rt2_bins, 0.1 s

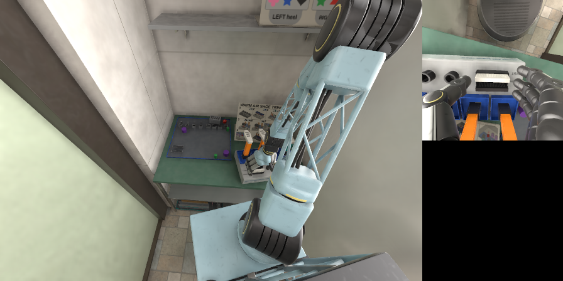R 397 -200 132, -1 3 -100, 10 99 3, 91, tips 0 -58 176, 30 59 178, 0 56 178, -30 59 178. Base. Camera 15 186 952, 62 -14 -77, -22 -98 0

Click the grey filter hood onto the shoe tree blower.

0 128 127 139 128 128 128 125 128 131 128 128 125 128 128 125 128 128 125 128 128 128 128
